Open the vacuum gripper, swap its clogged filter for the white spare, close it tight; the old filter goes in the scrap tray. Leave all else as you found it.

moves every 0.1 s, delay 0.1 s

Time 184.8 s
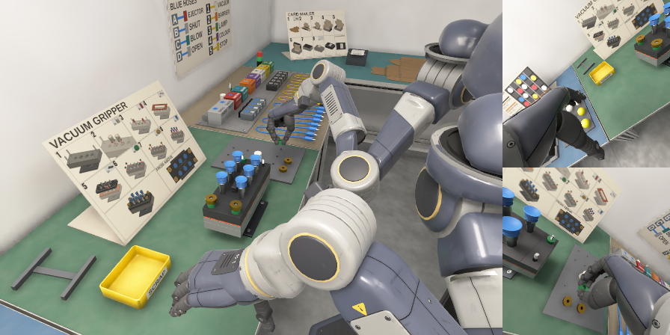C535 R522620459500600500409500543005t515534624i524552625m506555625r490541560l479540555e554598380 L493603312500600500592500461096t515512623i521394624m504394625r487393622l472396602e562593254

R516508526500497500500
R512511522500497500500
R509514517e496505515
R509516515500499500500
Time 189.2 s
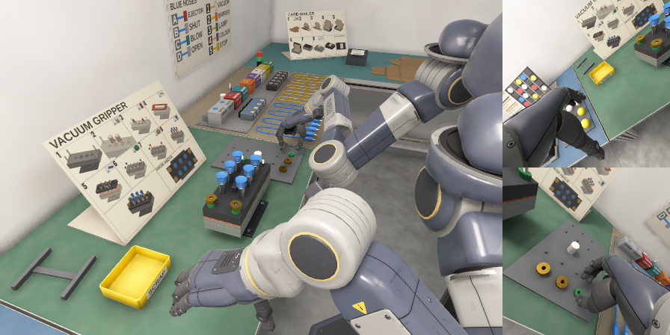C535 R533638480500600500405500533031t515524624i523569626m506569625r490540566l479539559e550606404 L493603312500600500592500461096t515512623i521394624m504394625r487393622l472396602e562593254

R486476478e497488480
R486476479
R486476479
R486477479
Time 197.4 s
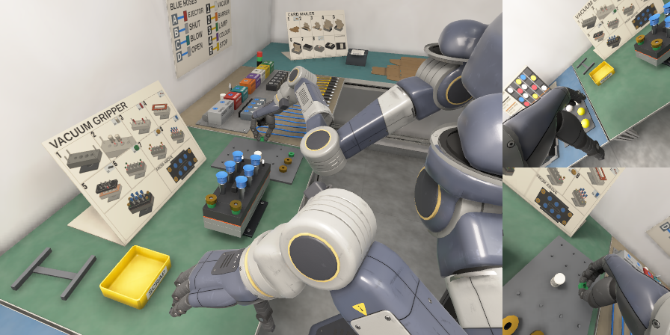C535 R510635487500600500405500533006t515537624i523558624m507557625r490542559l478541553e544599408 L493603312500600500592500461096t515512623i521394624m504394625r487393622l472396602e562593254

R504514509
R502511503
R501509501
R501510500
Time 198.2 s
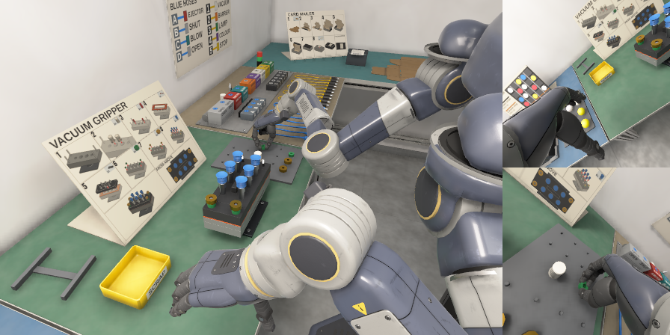C535 R511646490500600500405500533006t515537624i524558625m507557625r490541559l478541553e546603411 L493603312500600500592500461096t515512623i521394624m504394625r487393622l472396602e562593254

R500504500
R501504500
hold
hold
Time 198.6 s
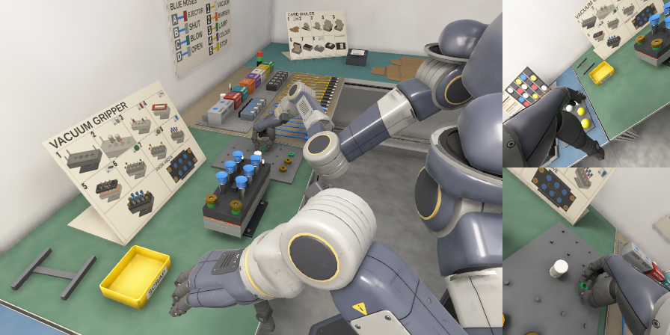C535 R511648490500600500405500533006t515537624i524558625m507557625r490541559l478541553e546604411 L493603312500600500592500461096t515512623i521394624m504394625r487393622l472396602e562593254

hold
Rt500502500i500499500m500498500
Rt500501500i500499500m500499500
Rt500499500i500502500m500502500
Rt500497500i500503500m500503500
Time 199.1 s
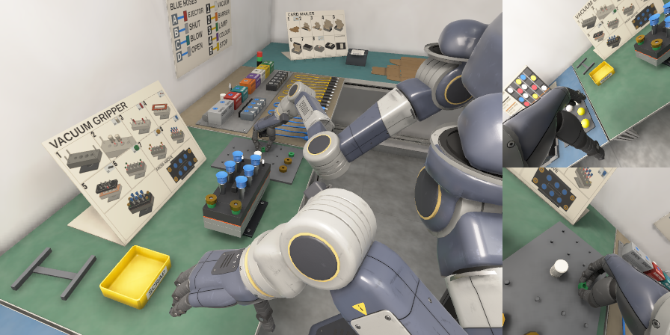C535 R511648490500600500405500533007t515536624i524558625m507557626r490541559l478541553e547604410 L493603312500600500592500461096t515512623i521394624m504394625r487393622l472396602e562593254

Rt500496500i500505500m500504500
Rt500492500i500508500m500509500r500500502l500500501
Rt500490500i500509500m500511499r500500503l501498503
Rm500508500r500500503
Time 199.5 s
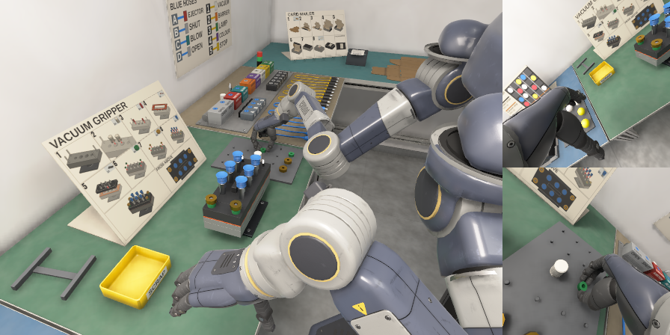C535 R511648490500600500405500533021t515530624i524566625m507565626r490541560l478541554e547604410 L493603312500600500592500461096t515512623i521394624m504394625r487393622l472396602e562593254

Rl501498503
Rr500500502l500500502
Rr500500502l500500502
Rr500500502
Rl500500502
Rt501499500r500499501
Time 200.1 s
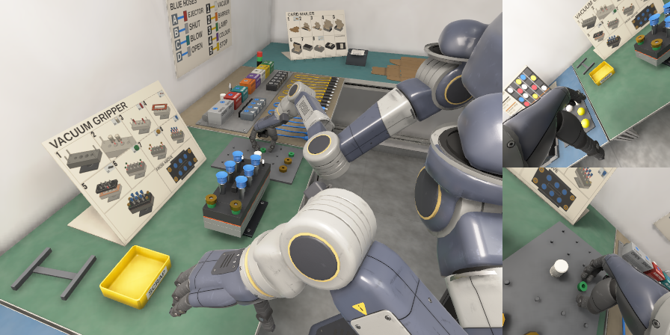C535 R511648490500600500405500533032t514524624i524570625m507570626r490541565l479539559e547604410 L493603312500600500592500461096t515512623i521394624m504394625r487393622l472396602e562593254

Rr500499501
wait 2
R501492500
R501485500e494492500
R501483501
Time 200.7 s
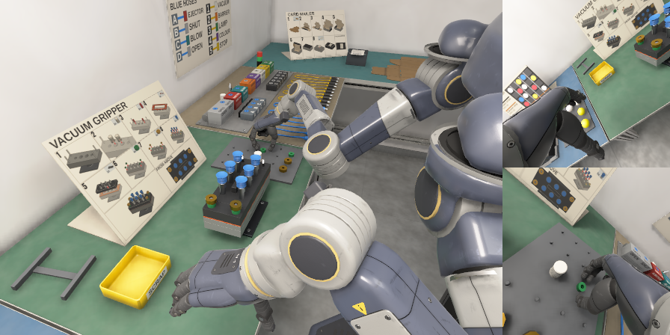C535 R511646490500600500405500533033t515523624i524570625m507570626r490540566l479539560e546604411 L493603312500600500592500461096t515512623i521394624m504394625r487393622l472396602e562593254

R501482500
R503477496500499500500
R506472490500497500500
R508469488500497500500e494489495
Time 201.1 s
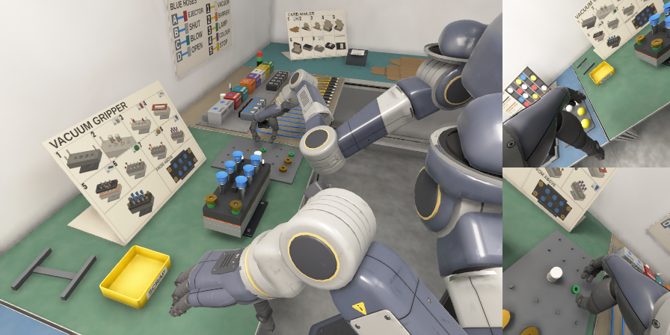C535 R512636489500600500405500531033t515523624i524570625m507570626r490540566l479539560e544600410 L493603312500600500592500461096t515512623i521394624m504394625r487393622l472396602e562593254

R508469489500497500500
R507471489499497500500
R507472488499497500500
R505473484500497500500
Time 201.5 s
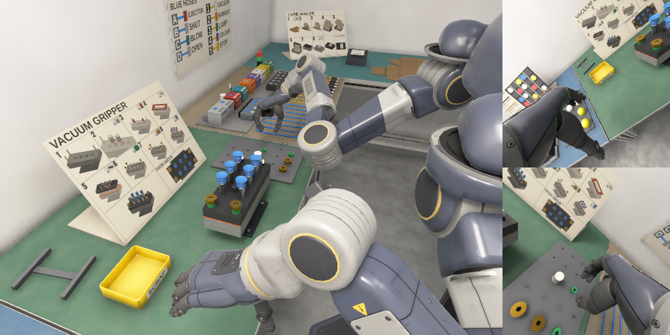C535 R515623484500600500404500527033t515523624i524570625m507570626r490540566l479539560e542596409 L493603312500600500592500461096t515512623i521394624m504394625r487393622l472396602e562593254

R503476478500497500500e497490487
R503478476499497500500
R502478475499497500500
R502478475500497500500
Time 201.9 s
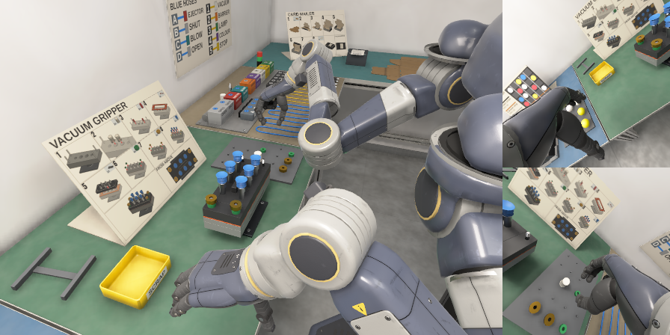C535 R516612474500600500403499523033t515523624i524570625m507570626r490540566l479539560e540592404 L493604312500600500592500461096t515512623i521394624m504394625r487393622l472396602e562593254

R503479478500497500500
R502487487
R501496496
hold
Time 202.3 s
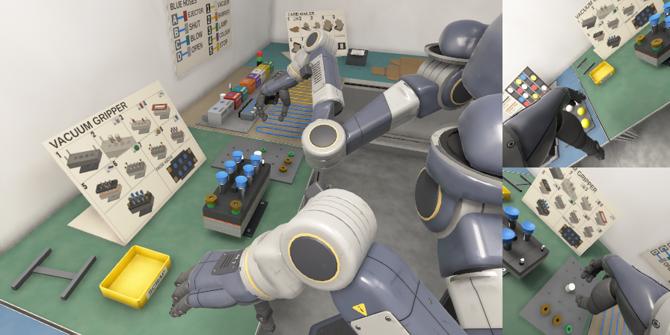C535 R516605466499600501402499519033t515523624i524570625m507570626r490540566l479539560e541590399 L493604312500600500592500461096t515512623i521394624m504394625r487393622l472396602e562593254

hold
hold
hold
Lr500502500
Li501500500m501500500r500520501l501508504
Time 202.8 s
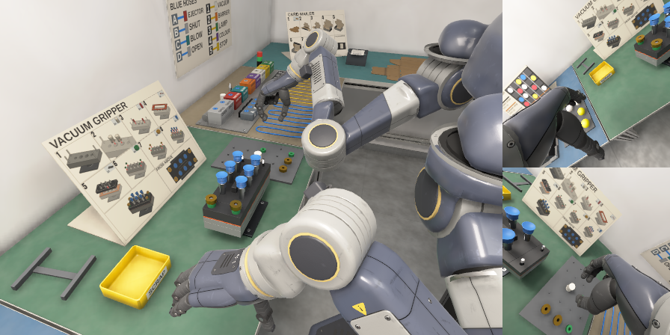C535 R516605466500600501402500519033t515523624i524570625m507570626r490540566l479539560e541590399 L493603312500600500592500461096t515512623i521394624m504394625r487393622l472396602e562593254

Li502500500r501551487l503537506
Li502500500m502500500r502561457l507561486
Lr502540448l506552460
Ll504524456
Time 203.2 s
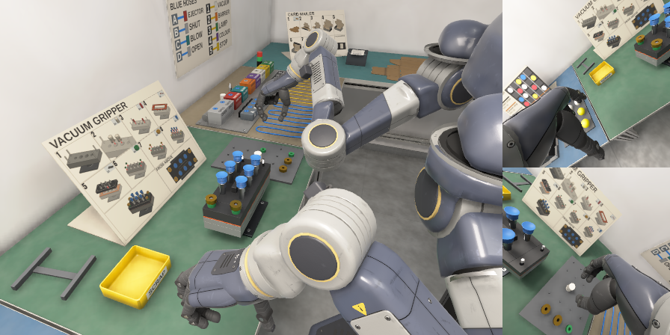C535 R516605466500600501402500519033t515523624i524570625m507570626r490540566l479539560e541590399 L493603312500600500592500461096t515512623i523395624m506394625r489456592l477450599e562593254

Lr501501488l500503472
Lr500500498l500500492
Lr500500498l501500498
R501499501e504512508 Ll501500498
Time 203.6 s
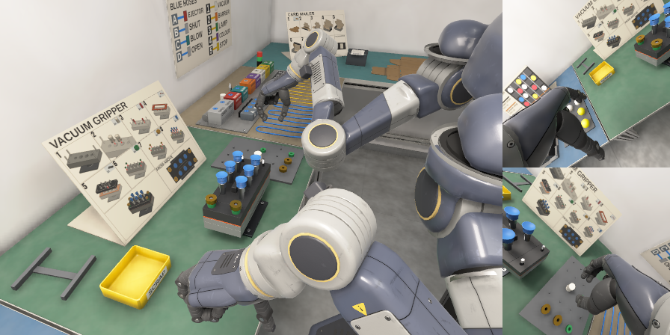C535 R516605466500600501402500519033t515523624i524570625m507570626r490540566l479539560e541590399 L493603312500600500592500461096t515512623i523394624m506394625r490460569l479462562e562593254

Re509526517 Lr500500498l500500498
Re513531521 Lr500500498l500500499
Re514529523 Ll500499499
Re515526523
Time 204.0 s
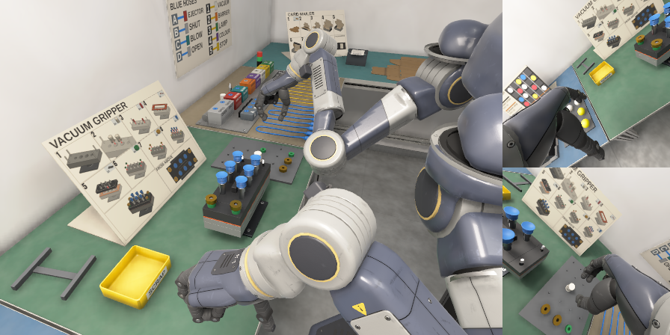C535 R516605466500600501402500520033t515523624i524570625m507570626r490540566l479539560e544599405 L493603312500600500592500461096t515512623i523394624m506394625r490460567l479462560e562593254

Re515523524
Re515520523
hold
R502500500e503504505
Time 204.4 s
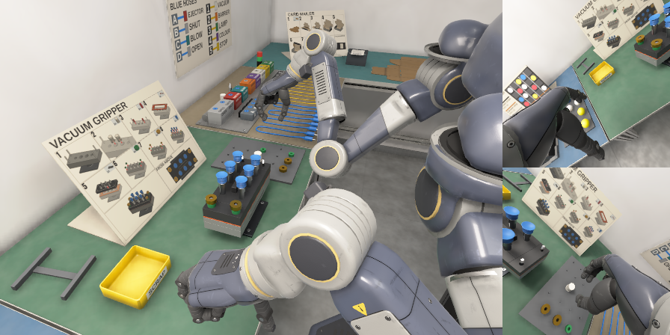C535 R516605466500600501402500519033t515523624i524570625m507570626r490540566l479539560e551610415 L493603312500600500592500461096t515512623i523394624m506394625r490460566l479461559e562593254

hold
hold
hold
hold
Le494514508
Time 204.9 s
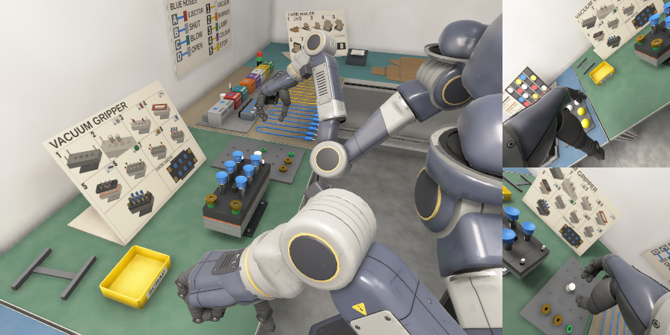C535 R516605466500600501402500519033t515523624i524570625m507570626r490540566l479539560e552611416 L493603312500600500592500461096t515512623i523394624m506394625r490460566l479461559e562593254

Le488526516
Le485528519
Le485525519
Le485523520
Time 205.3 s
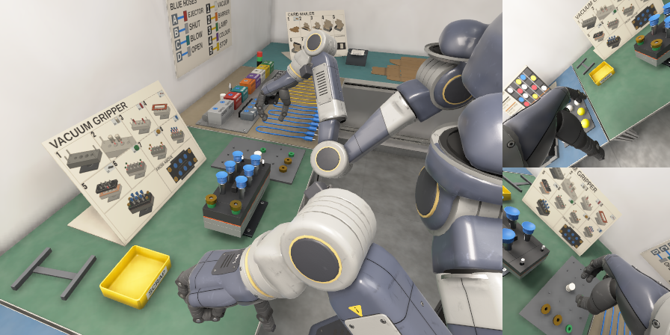C535 R516605466500600501402500520033t515523624i524570625m507570626r490540566l479539560e552611416 L493603312500600500592500461096t515512623i523394624m506394625r490460566l479461559e558602259

L502501501t500497501i500506501m500503500e487521520
L505512506t500489501i500515501m500512500
L508525511t500488501i500514501m500512500
L510530513t500488500i501511500m500512500
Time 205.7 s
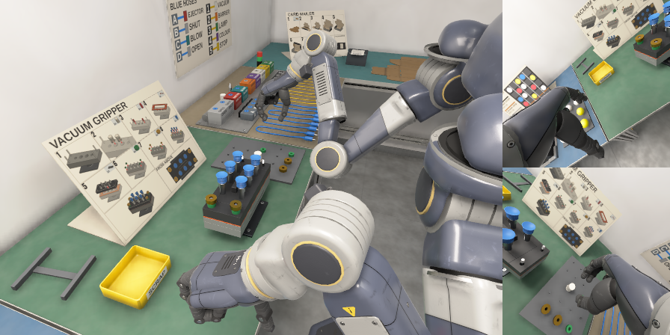C535 R516605466500600501402500519033t515523624i524570625m507570626r490540566l479539560e552611416 L493606313500600500592500461092t515508624i523403626m506399625r490460566l479461559e555612268

L511531513t500489500i501511500m500512500
L510531513t500487500i500511500m500512500
L510531514t500487500i500511500m500512500
L510527515t500489500i500505500m500512500
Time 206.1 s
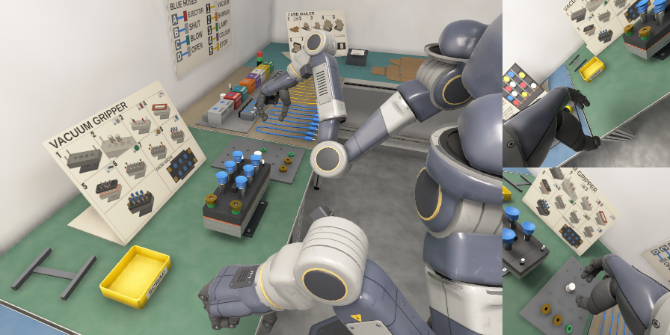C535 R516605466500600501402500519033t515523624i524570625m507570626r490540566l479539560e552611416 L497620319500600500592500461060t515492624i524418626m506415625r490460566l479461559e568624281

L510521515t500491500i500506500m500505500
L510518515t500498500m500505500
L510517515t500497500
L505511520500502500500t500495499i500504499m500504499r500500499
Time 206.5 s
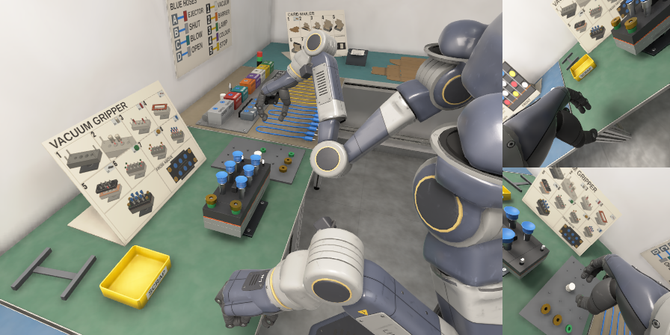C535 R516605466500600500402500519033t515523624i524570625m507570626r490540566l479539560e552611416 L501631326500600500592500461039t515480625i524427626m506425625r490460566l479461559e580628294

L498503526500504500500t500498500i500501500m500501500r500499500
L493499529500504500500
L492498528500504500500
L493497528500504500500
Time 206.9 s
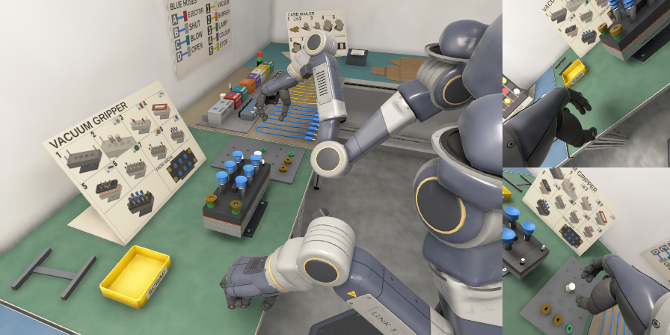C535 R516605466500600501402500520033t515523624i524570625m507570626r490540566l479539560e552611416 L500633336500600499590500457035t515478624i524429626m506428625r490460566l479461559e577630297

L493496527500503500500
L493492523500504501500
L495488518500504500500
L497486516500504500500
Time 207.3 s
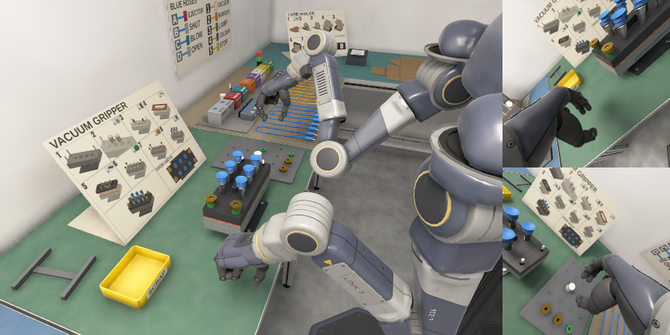C535 R516605466500600501402500519033t515523624i524570625m507570626r490540566l479539560e552611416 L497631348500600499588500452035t515478624i524428626m506428625r490459566l479461559e570635322

L495483519500505500500
L492479522500507500500
L490477524500507500500
L490477524500507500500
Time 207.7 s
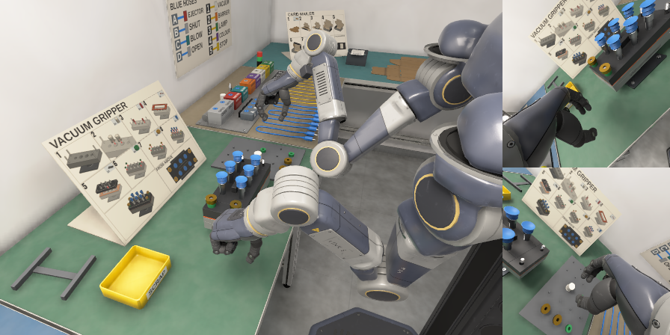C535 R516605466500600501402499520033t515523624i524570625m507570626r490540566l479539560e552611416 L494624356500600500583500445035t515478624i524428626m506428625r490459566l479461559e563629349

L494477526500507501500
L498476528500508501500
L501477530501509500500e488480524
L501479530501509500500
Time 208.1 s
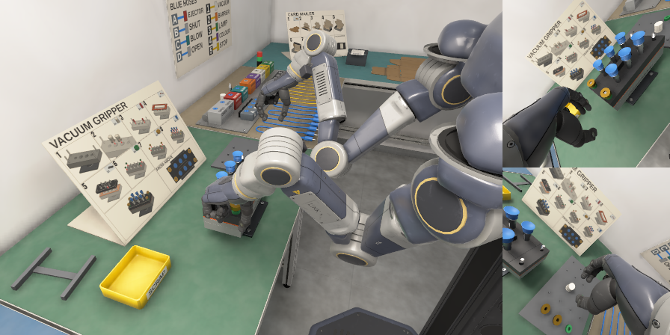C535 R516605466500600500402500519033t515523624i524570625m507570626r490540566l479539560e552611416 L491614368500600499577500436035t515478624i524428626m506428625r490459566l479461559e554621362

L501486520500506500500
L501494506
hold
hold
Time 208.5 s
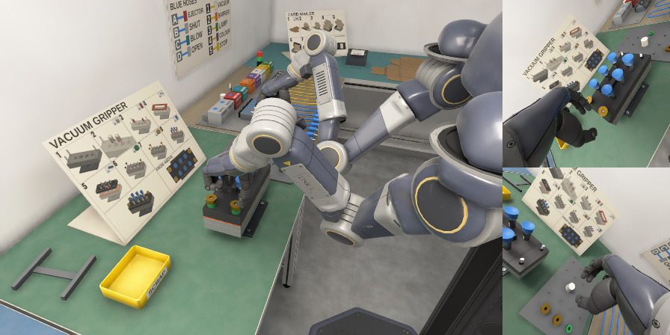C535 R516605466500600500402500520033t515523624i524570625m507570626r490540566l479539560e552611416 L491608377500600499571499429035t515478624i524428626m506428625r490459566l479461559e551616368

hold
hold
L501505507500502500500
L502510515500505500500
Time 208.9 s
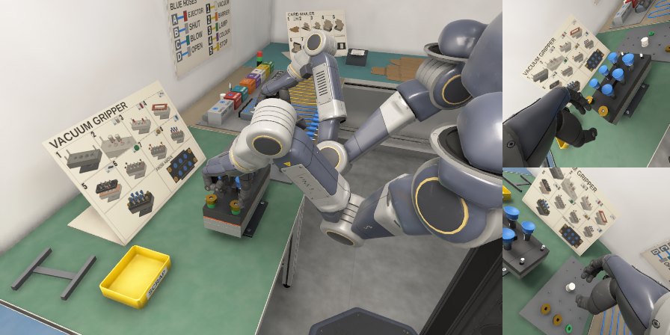C535 R516605466500600500402500519033t515523624i524570625m507570626r490540566l479539560e552611416 L491608377500600499571500429035t515478624i524428626m506428625r490459566l479461559e551616368

L503512517500506500500
L502512516501505500500
L502511509501503500500
L502510502
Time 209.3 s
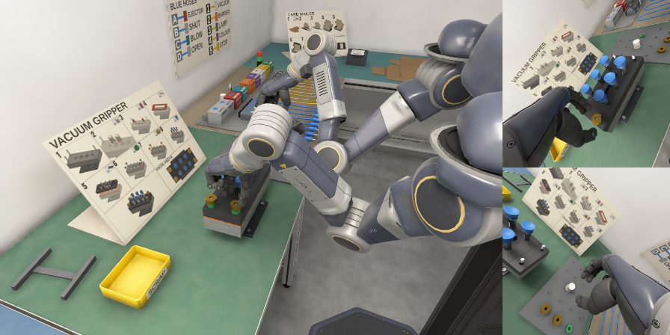C535 R516605466500600500402500519033t515523624i524570625m507570626r490540566l479539560e552611416 L491613384500600500565500424035t515478624i524428626m506428625r490459566l479461559e555619366

L501510499
L501510499
L500509500
L500508499
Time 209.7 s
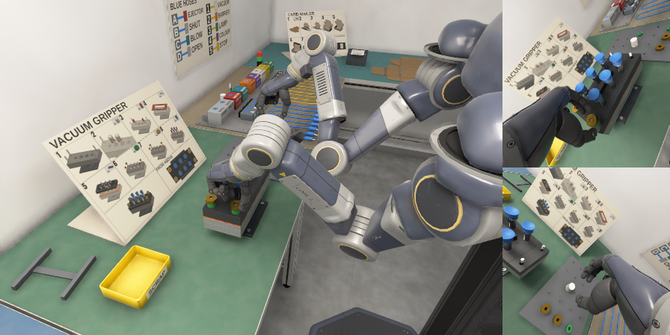C535 R516605466500600500402500519033t515523624i524570625m507570626r490540566l479539560e552611416 L492617385500600500564500423035t515478624i524428626m506428625r490459566l479461559e557621363

L501505499
hold
hold
hold
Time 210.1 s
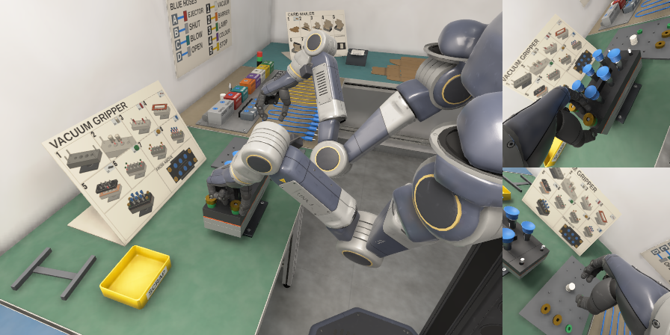C535 R516605466500600500402500519033t515523624i524570625m507570626r490540566l479539560e552611416 L492620385500600500564500423035t515478624i524428626m506428625r490459566l479461559e559623361

hold
hold
L501499499
hold
L501499499
hold
hold
hold
L502500500
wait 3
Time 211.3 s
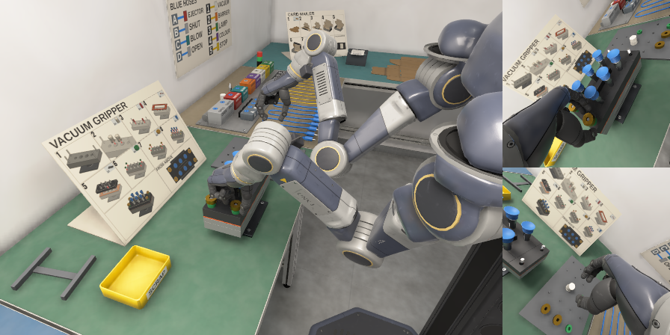C535 R516605466500600500402500519033t515523624i524570625m507570626r490540566l479539560e552611416 L492620385500600500564500423035t515478624i524428626m506428625r490459566l479461559e559623361

Lt500495500i500506500m500505500
hold
Lt500495500i500506500m500505500
Lt500495500i500506500m500505500
Lt500496500i500506500m500505500
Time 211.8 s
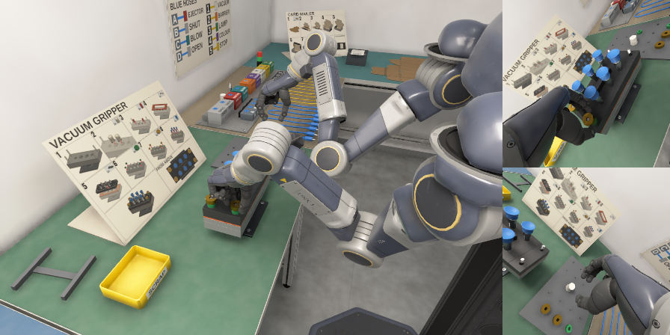C535 R516605466500600500402500519033t515523624i524570625m507570626r490540566l479539560e552611416 L492620385500600500564500423024t515473624i524435626m506434625r490459566l479461559e559623361

Lt500498500i500507500m500505500
L501500499500489500500t500491497i499506498m500504498r500500499e509500501
L501500499500468500500t503472489i497514494m500512494r500500497l500500498
L501500499499453500500t506457478i496521490m499520489
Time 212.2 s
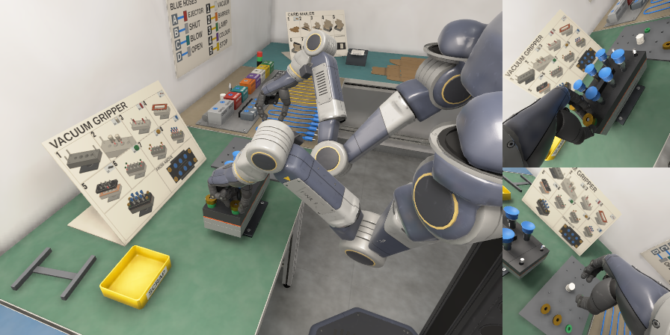C535 R516605466500600500402500519033t515523624i524570625m507570626r490540566l479539560e552611416 L492620385501600500574499433019t514471624i524439626m506436625r490459566l479461559e560623361

L501499499499449501500t508454475i496523489m499522488r500500497l501500497
L501499499500449501500i495524489m499524488r500500497
L500499499500449500500r500500497l501499498
L499499499500449500500i494525488m503520490r500500497l500500498e505481526
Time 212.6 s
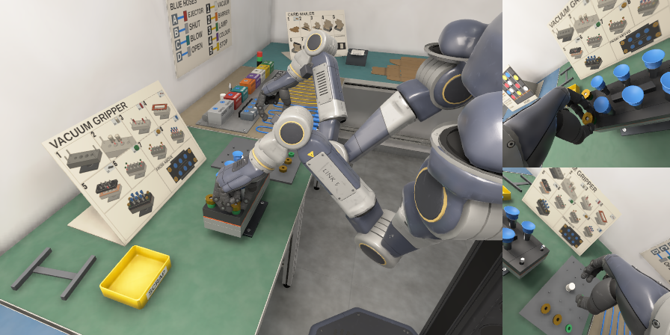C535 R517605466500600500402500519033t515523624i524570625m507570626r490540566l479539560e552611416 L492620385500600500600500504013t514468623i527440625m502440624r490460562l479460556e569623362

L499499499500448500500t508457475i491523489m503518490r500500497l500500498e507472534
L500499498499460500500e507471532
L500499497499481500500i494526488r500499497l500499498
hold
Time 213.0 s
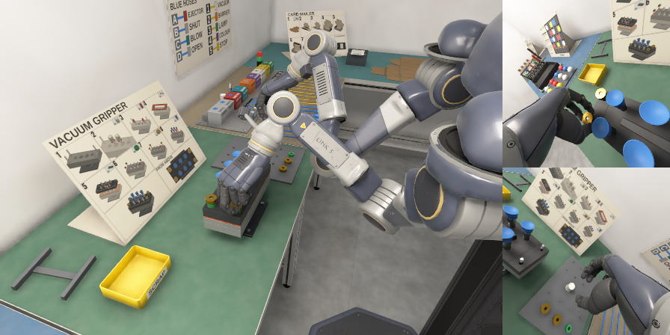C535 R517606466500600500402500519033t515523624i524570625m507570626r490540566l479539560e552611416 L492620385500600500578500563012t515467623i528440625m501441624r490460559l479460553e572612374

hold
L500499498i492526487m504518490r500499499l500499499
Lt503476491i495513495m503511495
Lt500501500i501501500m500501500r500500501l500500501
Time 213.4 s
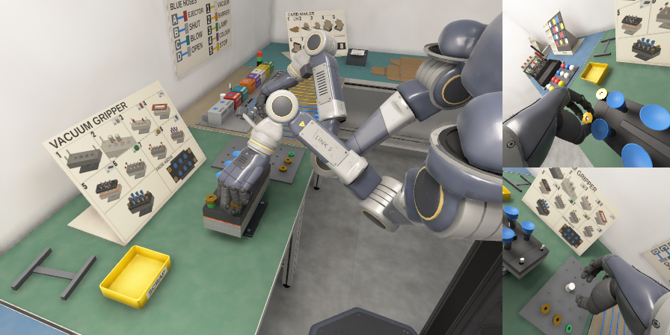C535 R516605466500600500402499519033t515523624i524570625m507570626r490540566l479539560e552611416 L492620385500600500576500564013t515468623i526439626m501441624r490458557l478459552e573611375

Lt500501500i502499500m500499500r500501501l500501501
Lt500502500i501498500m499497500
Lt500502499i500497499m499496499
Lt500506499i500491499m500491500r500500502l500500501
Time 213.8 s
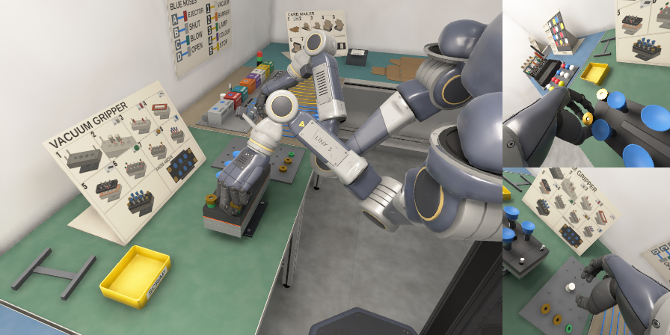C535 R516605466500600500402499519033t515523624i524570625m507570626r490540566l479539560e552611416 L492620385500600500577500564019t515472624i528437626m501439624r490459558l478459552e572611375

Lt500509500i498490500m502491501
Lt500506501i497493501m504494502r500499504l501502503
Lt500502501m504497501r500500504l501502504
Li498500500m503499501r499500504
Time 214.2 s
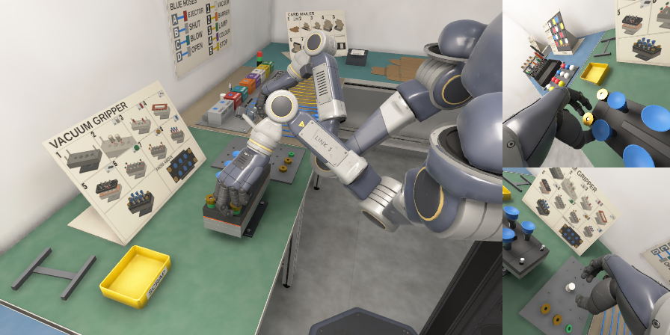C535 R516605466500600500402500519033t515523624i524570625m507570626r490540566l479539560e552611416 L492620385500600500577500564036t515479624i525428626m503429625r490459561l478461555e572611375

L501500499500512500500m502499500
L501500499500533500500r500500502l500500502
L500499499501546500500r500500502e506518479
L500499498501550500500
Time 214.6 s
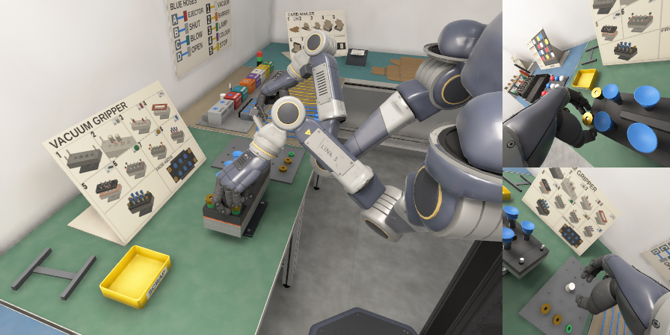C535 R516605466500600500402500519033t515523624i524570625m507570626r490540566l479539560e552611416 L492620385501600499593500536036t515479624i524428625m506428625r490459565l479461558e574615371

L501499498500551500500r500501501l500500501
L500500499500551500500
L500500499501551500500
L501499499501551500500e473498505
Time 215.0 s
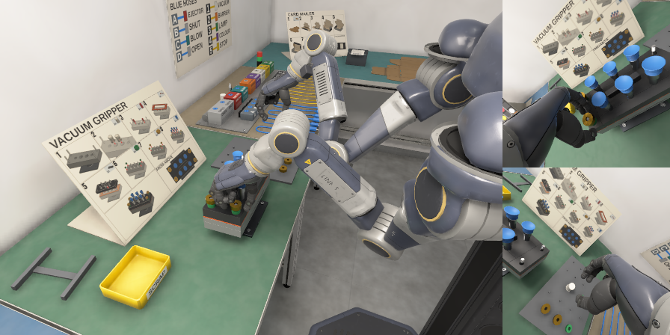C535 R516605466500600500402500519033t515523624i524570625m507570626r490540566l479539560e552611416 L492620385500600499587499451036t515479624i524428625m506428625r490460566l478461559e568621364

L501499499501540501500
L500499499501519500500
hold
hold
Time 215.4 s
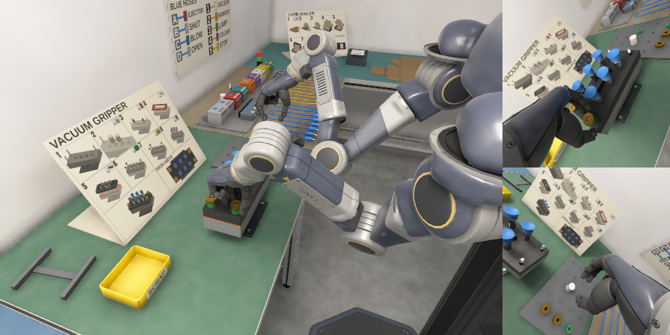C535 R516605466500600500402500519033t515523624i524570625m507570626r490540566l479539560e552611416 L492620385500600500564500423036t515479624i524428625m506428625r490460566l478461559e562620366

hold
Lt500495500i500505500m500505500
hold
Lt500495500i500505500m500505500
Lt500496500i500505500m500505500
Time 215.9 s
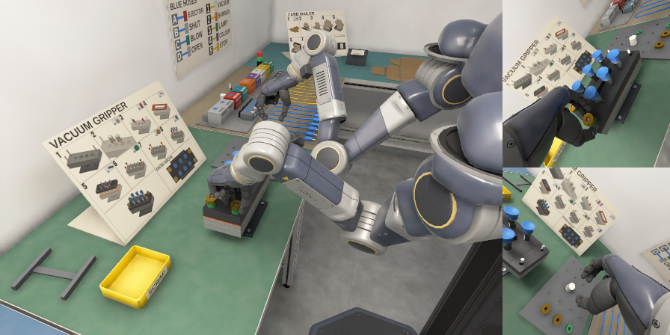C535 R516605466500600500402500519033t515523624i524570625m507570626r490540566l479539560e552611416 L492620385500600500564500423028t515475624i524432625m506432625r490460566l478461559e561620366

Lt500496500i500505500m500505500
Lt500496500i500506500m500505500
Lt500499500i500501500m500501500
Lt501492498i499504499m500504498r500500499l501499499
